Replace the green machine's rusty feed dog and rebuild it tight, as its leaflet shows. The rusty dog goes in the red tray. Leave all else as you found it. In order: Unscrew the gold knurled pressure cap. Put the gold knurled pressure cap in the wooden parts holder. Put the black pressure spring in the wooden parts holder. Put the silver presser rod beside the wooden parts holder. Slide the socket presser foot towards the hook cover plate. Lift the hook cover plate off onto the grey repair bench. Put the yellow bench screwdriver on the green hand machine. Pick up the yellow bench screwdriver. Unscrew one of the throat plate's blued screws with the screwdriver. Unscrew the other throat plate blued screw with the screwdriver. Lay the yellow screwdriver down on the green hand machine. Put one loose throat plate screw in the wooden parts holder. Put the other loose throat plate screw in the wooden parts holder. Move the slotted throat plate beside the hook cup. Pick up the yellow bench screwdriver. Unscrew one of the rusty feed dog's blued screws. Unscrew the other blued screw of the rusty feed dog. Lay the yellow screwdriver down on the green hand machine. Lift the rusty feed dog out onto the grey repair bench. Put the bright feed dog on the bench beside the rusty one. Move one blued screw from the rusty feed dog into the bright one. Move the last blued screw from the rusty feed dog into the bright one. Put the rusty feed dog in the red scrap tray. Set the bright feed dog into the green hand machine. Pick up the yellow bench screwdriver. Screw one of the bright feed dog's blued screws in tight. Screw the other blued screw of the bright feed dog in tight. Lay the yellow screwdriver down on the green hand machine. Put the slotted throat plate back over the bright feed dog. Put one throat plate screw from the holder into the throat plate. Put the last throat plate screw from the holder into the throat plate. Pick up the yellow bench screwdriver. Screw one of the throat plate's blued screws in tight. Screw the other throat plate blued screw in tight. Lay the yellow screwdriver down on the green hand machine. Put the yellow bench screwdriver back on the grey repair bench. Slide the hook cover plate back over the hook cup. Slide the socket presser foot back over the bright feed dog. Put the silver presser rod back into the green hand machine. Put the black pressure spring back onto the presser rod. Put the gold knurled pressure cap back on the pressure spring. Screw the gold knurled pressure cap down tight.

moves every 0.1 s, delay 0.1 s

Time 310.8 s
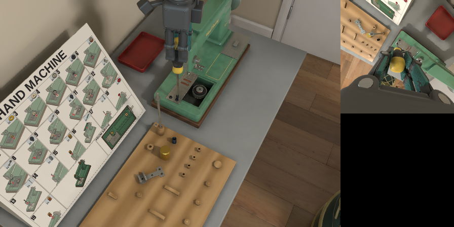C555 R503644403500600499542501591028e611578455

R500499499501551500500
R500499500501546500500
R500499500500536500500
R500500499500524500500
R500500500500514500500
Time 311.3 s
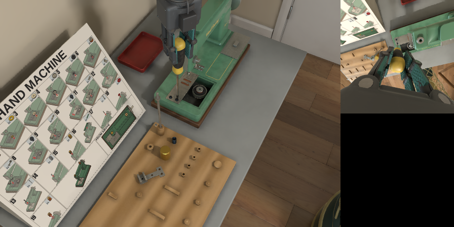C555 R503644403500600500593500537028e612572451

R501499499500507500500
hold
R500499500
hold
hold
